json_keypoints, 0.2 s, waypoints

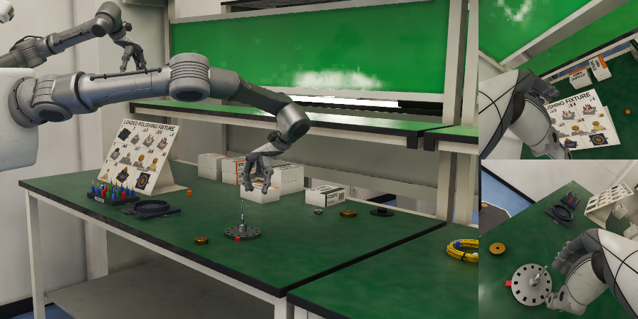R 451 -665 151, -10 3 -99, 26 97 0, 40, tips 14 23 134, 26 79 135, 6 79 136, -11 43 72. L 674 -29 478, 0 0 -100, -100 0 0, 104, tips 9 10 133, 25 -112 135, 6 -113 135, -11 -113 131. Base. Camera -944 -1372 515, 86 47 -18, 48 -88 0
{"right": {"points": [462.2, -668.1, 270.4, 442.7, -693.8, 150.9, 458.5, -635.6, 151.0], "thumb": [14.0, 22.7, 134.2], "index": [25.5, 78.8, 135.2], "middle": [6.5, 79.4, 135.8], "ring": [-10.7, 43.2, 71.7]}, "left": {"points": [674.2, -29.1, 598.4, 612.0, -28.9, 478.5, 735.7, -28.7, 478.2], "thumb": [8.8, 9.9, 133.1], "index": [24.9, -112.5, 134.8], "middle": [6.5, -112.5, 135.3], "ring": [-11.4, -113.1, 131.3]}, "base": [0.0, 0.0, 0.000]}

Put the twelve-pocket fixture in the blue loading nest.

{"right": {"points": [457.2, -643.3, 265.5, 436.9, -668.7, 146.0, 453.5, -610.1, 146.3], "thumb": [14.3, 22.1, 133.6], "index": [25.5, 78.9, 135.2], "ring": [-10.8, 43.2, 71.8]}, "left": {"points": [673.8, -29.1, 598.7, 611.8, -29.0, 478.8, 735.5, -28.9, 478.7]}}
